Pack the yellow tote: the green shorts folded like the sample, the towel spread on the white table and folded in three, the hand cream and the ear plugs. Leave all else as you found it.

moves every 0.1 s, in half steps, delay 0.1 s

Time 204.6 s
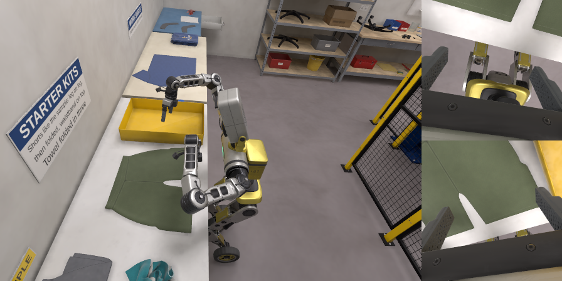C543 R458717532482597482528523593110e527680580 L504739446512599501496500600110e505698375

R513488567468530502500e560528548
R514492565465528504500e561534547
R516496559460528504500e561544547
R515500552455528501500e556556546
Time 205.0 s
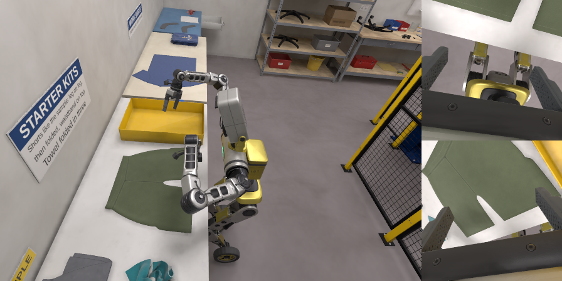C543 R461715546475589461546546576110e540687591 L504740446512599501496500600110e505698375

R513506543451524500500e548564544
R511510532448520501500e543574541
R506512520446518500500e535582535
R501516510443514498500e522588530
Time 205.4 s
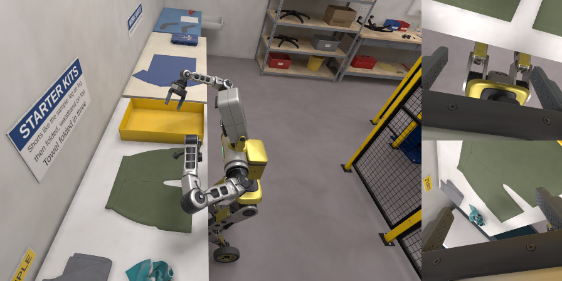C543 R463717553466568435556570545110e549703599 L504740446512599501496500600110e505698375

R494520499444510496500e507594523
R485528491447506495500e492600516
R473540483451502496500e477602507
R456554476459500494500e461600499
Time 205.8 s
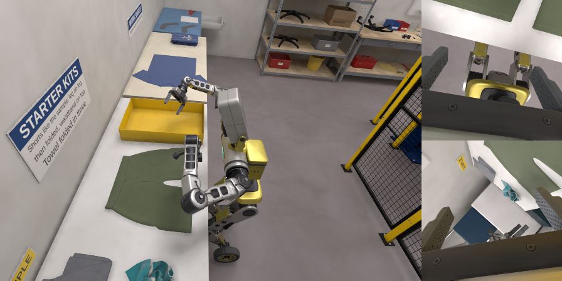C543 R460723551465539415560579511110e548724603 L504740446512599501496500600110e505698375

R445572467472498492500e440598487
R436584451485494493500e427586477
R431602437496492491500e419574467
R431604418507490493500e411560457
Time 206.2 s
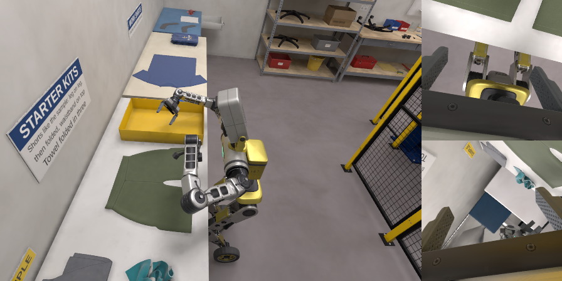C543 R447741541470529409565576503110e533743598 L504740446512599500496500600110e505698376

R434604401516486496500e406548447
R441598389523482497500e403530440
R449590380529478502500e404516434
R459580376535476505500e406502428
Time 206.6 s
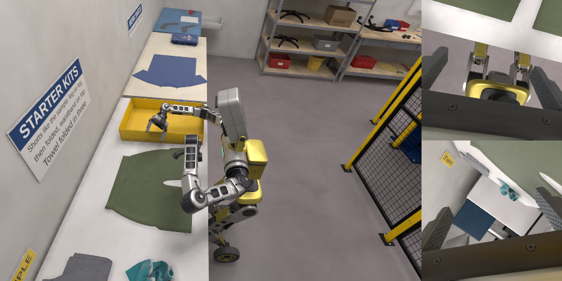C543 R435761517484543411564573524110e512751585 L504740446512599500496500600110e505698376

R466568376540476508500e412492422
R472560385544476513500e420482420
R476550394545476518500e427470420
R476540408546476521500e436460421
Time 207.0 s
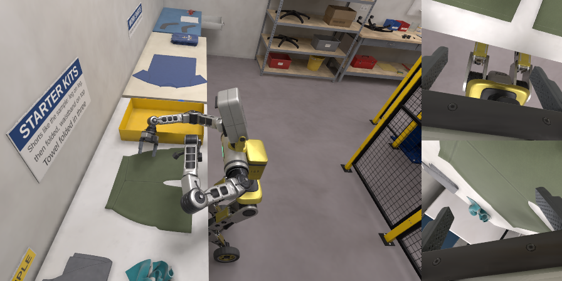C543 R429774491494567426550566556110e495747567 L504740446512599500496500600110e505698376

R475530422548478525500e443452421
R475522433549480528500e452450421
R473510444548480529500e463448423
R471502456545482530500e471448428
